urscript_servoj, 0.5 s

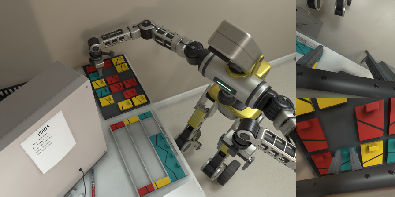R joints 66 87 -75 64 93 -81 -5, 336 -652 28, 0 0 -100, 33 94 0, 21. L joints 102 60 -76 130 -70 104 -106, 309 209 197, 0 0 -100, 0 100 0, 110. Torso joints 295. Base. Camera 872 309 1176, -42 -44 -80, -72 69 1
servoj([1.1547, 1.5218, -1.3168, 1.1091, 1.6285, -1.4145, -0.0840]) # right
rq_move(207) # right
servoj([1.7785, 1.0422, -1.3292, 2.2671, -1.2131, 1.8180, -1.8586]) # left
rq_move(0) # left
set_torso([0.295])
set_base([0.000, 0.000, 0.0000])

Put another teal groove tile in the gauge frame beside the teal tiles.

servoj([1.1894, 1.5861, -1.2694, 1.2773, 1.5989, -1.4847, 0.0260]) # right
rq_move(255) # right
set_base([0.000, 0.000, -0.0002])
